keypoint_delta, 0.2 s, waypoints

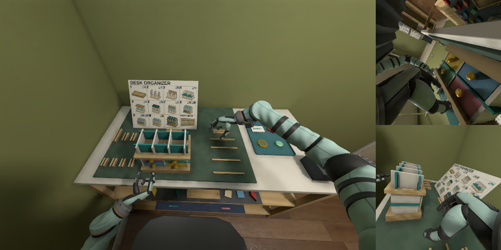R 133 462 382, -40 85 -33, -78 -13 62, 32, tips 13 9 104, 13 70 106, 5 37 62. L -172 509 208, 7 -26 96, -100 -1 7, 23, tips 13 -15 105, 13 -64 106, 5 -37 62. Base. Camera 1430, 0 72 69, 100 0 0

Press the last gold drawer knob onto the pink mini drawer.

R521478485518513512501508522t500491500i500508500m500500500 L500500500495500501504500500t500500500i500500500m500500500 B500500500
